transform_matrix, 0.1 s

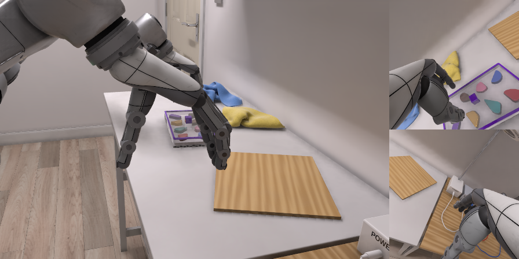R 504 -329 1022, 0 0 -100, 100 0 0, 104, tips 9 -10 133, 25 112 135, 7 113 135, -11 113 131. L 603 323 905, 3 2 -100, -100 -6 -3, 32, tips 13 -17 134, 16 -84 136, 7 -47 80, -11 -44 71. Base. Camera 469 -774 1235, 14 92 -37, 99 -14 2
right matrix: -0.005 1.000 -0.003 0.504 1.000 0.005 0.004 -0.329 0.004 -0.003 -1.000 1.022; gripper: 0.104; thumb: 0.009 -0.010 0.133; index: 0.025 0.112 0.135; middle: 0.007 0.113 0.135; ring: -0.011 0.113 0.131
left matrix: 0.056 -0.998 0.033 0.603 -0.998 -0.055 0.018 0.323 -0.016 -0.034 -0.999 0.905; gripper: 0.032; thumb: 0.013 -0.017 0.134; index: 0.016 -0.084 0.136; middle: 0.007 -0.047 0.080; ring: -0.011 -0.044 0.071
base: 0.000 0.000 0.000

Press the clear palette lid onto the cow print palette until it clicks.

right matrix: -0.004 1.000 -0.002 0.504 1.000 0.004 0.004 -0.328 0.004 -0.002 -1.000 1.023
left matrix: 0.056 -0.998 0.027 0.591 -0.998 -0.055 0.019 0.368 -0.017 -0.028 -0.999 0.932; thumb: 0.014 -0.017 0.134
